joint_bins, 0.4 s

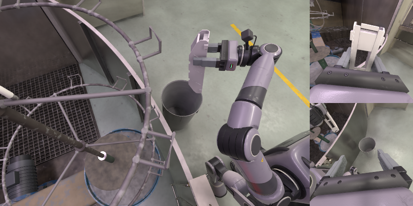R joints 135 54 -67 101 -61 90 31, 349 -188 1265, 54 53 -65, 62 -78 -13, 94. L joints 141 24 -115 88 -124 107 86, 535 295 1245, 59 78 -19, 78 -62 -8, 56. Torso joints 266. Camera 232 584 1680, 40 -16 -90, -41 -91 -2

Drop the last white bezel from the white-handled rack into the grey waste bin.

128 128 128 127 128 128 128 255 100 125 127 140 122 100 151 125 127
